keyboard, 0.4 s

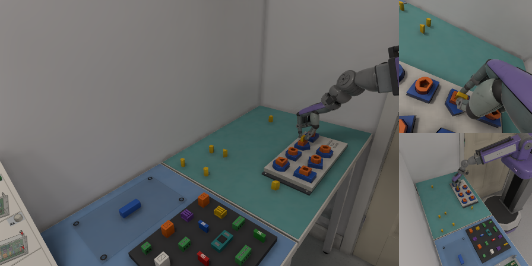R 351 466 801, -14 97 -22, -65 8 76, 0, tips 15 36 122, 17 58 121, 7 33 70, -8 28 64, -17 30 56. Base. Camera 1272, -3 47 88, 100 6 0

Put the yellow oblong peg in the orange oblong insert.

> a29 r22 w1 i1 e2 z10 thumb -1 -11 0 index -2 11 2 middle -1 2 11 ring 1 1 6 little 0 0 7
